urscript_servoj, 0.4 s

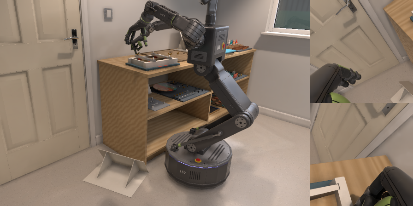R joints 104 10 -106 74 84 -51 40, 591 51 915, -1 0 -100, 87 49 -1, 0, tips 21 43 80, 18 43 123, 6 44 75, -10 40 66, -22 38 60. L joints 67 121 -38 126 110 -72 15, 283 433 1057, 0 0 -100, -100 0 0, 96, tips 15 12 123, 21 -106 124, 4 -106 125, -13 -107 122, -28 -104 102. Torso joints 324. Base. Camera -586 1580 1254, 50 -78 -37, -83 -55 3
servoj([1.8068, 0.1830, -1.8497, 1.2853, 1.4695, -0.8848, 0.7045]) # right
rq_move(255) # right
set_thumb([0.021, 0.043, 0.080]) # right
set_index([0.018, 0.043, 0.123]) # right
set_middle([0.006, 0.044, 0.075]) # right
set_ring([-0.010, 0.040, 0.066]) # right
set_little([-0.022, 0.038, 0.060]) # right
servoj([1.1662, 2.1096, -0.6667, 2.1931, 1.9122, -1.2508, 0.2559]) # left
rq_move(0) # left
set_thumb([0.015, 0.012, 0.123]) # left
set_index([0.021, -0.106, 0.124]) # left
set_middle([0.004, -0.106, 0.125]) # left
set_ring([-0.013, -0.107, 0.122]) # left
set_little([-0.028, -0.104, 0.102]) # left
set_torso([0.324])
set_base([0.000, 0.000, 0.0000])

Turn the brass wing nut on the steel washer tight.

servoj([1.8044, 0.2663, -1.8453, 1.3365, 1.4590, -0.8742, 0.6744]) # right
set_thumb([0.021, 0.044, 0.080]) # right
set_index([0.016, 0.051, 0.126]) # right
set_middle([0.006, 0.043, 0.075]) # right
set_little([-0.022, 0.038, 0.061]) # right
servoj([1.1651, 2.1092, -0.6632, 2.1953, 1.9124, -1.2521, 0.2589]) # left
set_base([0.000, 0.000, 0.0007])
